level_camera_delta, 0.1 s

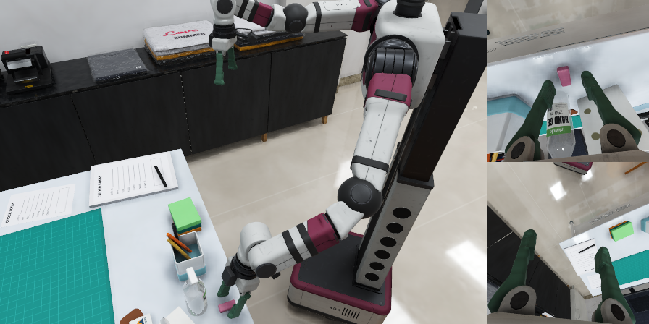R -56 479 985, 0 100 -1, -33 0 -94, 100. L -38 811 404, -32 93 -21, 46 -4 -89, 46. Camera 843, 0 65 76, 100 0 0

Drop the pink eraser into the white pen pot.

R500500500 L496505499501499501500
